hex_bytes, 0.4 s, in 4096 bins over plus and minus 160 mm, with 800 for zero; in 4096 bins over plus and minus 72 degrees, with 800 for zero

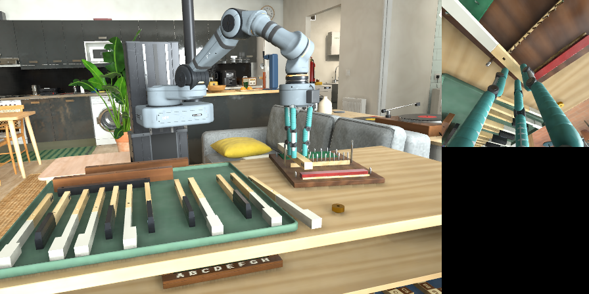R 214 228 945, -1 100 -4, 100 1 5, 34. Base. Camera 303, -1 21 98, 100 4 0

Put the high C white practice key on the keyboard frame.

800800833800800800C27800800800
